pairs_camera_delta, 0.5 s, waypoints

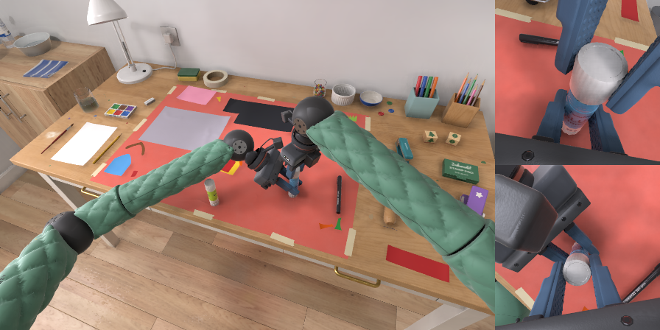R 130 15 772, -5 56 83, 77 -51 38, 28. L 141 63 824, 80 57 20, -35 72 -60, 25. Camera 1458, -7 -66 -75

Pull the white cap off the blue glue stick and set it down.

R: position x=-1 y=-12 z=-14 rotation rx=+0.0 ry=+0.0 rz=+0.0 grip=-15 | L: position x=+0 y=+0 z=+0 grip=-13
